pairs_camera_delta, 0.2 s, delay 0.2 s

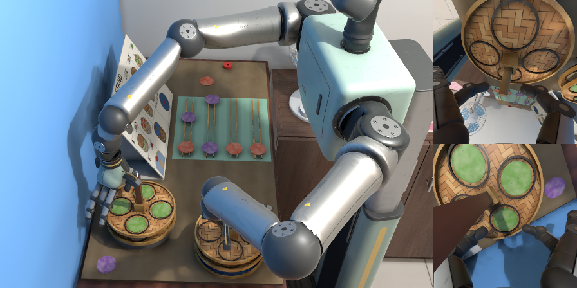R -274 153 1551, 1 72 69, -52 60 -62, 57, tips 0 -38 135, 23 102 130, 0 37 137, -23 102 130. L 43 198 1477, 17 27 95, -98 2 17, 50, tips 0 35 131, 23 -102 129, 0 -33 132, -23 -102 129. Camera 1332, 2 -71 -71

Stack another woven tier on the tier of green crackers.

R: position x=+0 y=-2 z=-3 rotation rx=+0.0 ry=+0.0 rz=-0.1 grip=+1 thumb thumb_x=+0 thumb_y=+1 thumb_z=+0 index index_x=+0 index_y=+0 index_z=-1 middle middle_x=+0 middle_y=-1 middle_z=+0 ring ring_x=+0 ring_y=+0 ring_z=+0 | L: position x=+0 y=+4 z=+4 rotation rx=+0.0 ry=+0.2 rz=+0.1 grip=-2 thumb thumb_x=+0 thumb_y=-1 thumb_z=-1 index index_x=+0 index_y=+1 index_z=+1 middle middle_x=+0 middle_y=+1 middle_z=+0 ring ring_x=+0 ring_y=+0 ring_z=+0
